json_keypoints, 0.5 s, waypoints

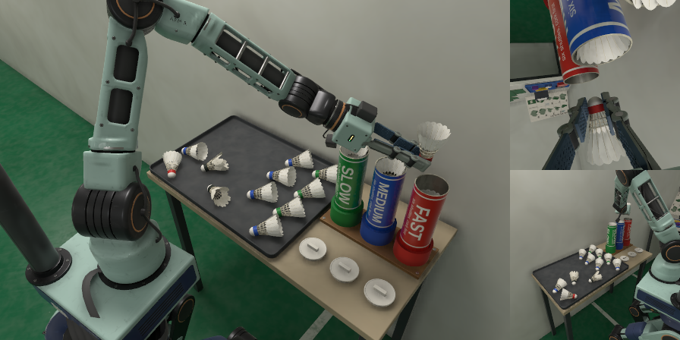R 486 -412 302, 28 -87 -41, 95 31 0, 25. Camera -214 -517 845, 60 46 -66, 56 -82 -6
{"arm": {"points": [452.6, -307.6, 351.7, 464.6, -418.6, 302.3, 507.2, -404.8, 302.1]}}

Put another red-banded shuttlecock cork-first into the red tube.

{"arm": {"points": [442.7, -335.9, 319.3, 456.6, -446.5, 270.2, 495.9, -433.8, 270.1]}}
